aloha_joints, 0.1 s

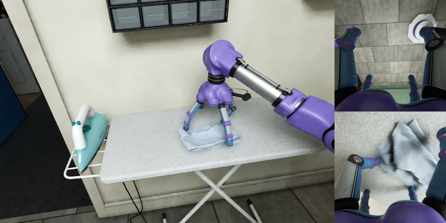R joints 35 13 78 69 -145 1, 662 -375 900, 4 -2 -100, 59 81 1, 135, tips 0 -47 179, 138 0 162, 0 108 179, -121 0 173. L joints -13 129 122 -81 70 -80, 444 406 1080, 0 0 -100, 0 -100 0, 195, tips 0 110 179, 110 0 179, 0 -110 179, -110 0 179. Camera 360 209 1357, 58 -63 -52, -76 -65 -7
[-0.223, 2.250, 2.131, -1.418, 1.213, -1.402, 1.00, 0.000, 0.110, 0.179, 0.110, 0.000, 0.179, 0.000, -0.110, 0.179, -0.110, 0.000, 0.179, 0.608, 0.233, 1.369, 1.197, -2.527, 0.012, 0.69, 0.000, -0.047, 0.179, 0.138, 0.000, 0.162, 0.000, 0.108, 0.179, -0.121, 0.000, 0.173]

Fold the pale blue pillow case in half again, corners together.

[-0.223, 2.251, 2.131, -1.417, 1.212, -1.403, 1.00, 0.000, 0.110, 0.179, 0.110, 0.000, 0.179, 0.000, -0.110, 0.179, -0.110, 0.000, 0.179, 0.620, 0.238, 1.384, 1.249, -2.579, 0.058, 0.69, 0.000, -0.047, 0.180, 0.138, 0.000, 0.161, 0.000, 0.108, 0.179, -0.121, 0.000, 0.173]
